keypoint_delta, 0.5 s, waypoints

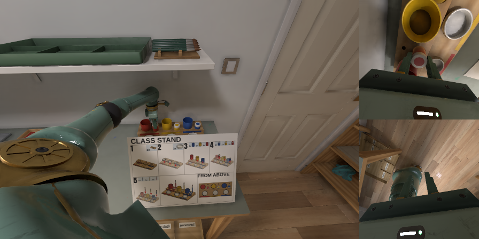R 408 487 -32, 4 100 4, 75 0 -66, 30. L -152 548 628, 0 100 0, 16 0 -99, 36. Base. Head 41 39. Camera 629, 0 63 78, 100 0 0

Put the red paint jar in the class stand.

R500500500 L500512498499499511502499491
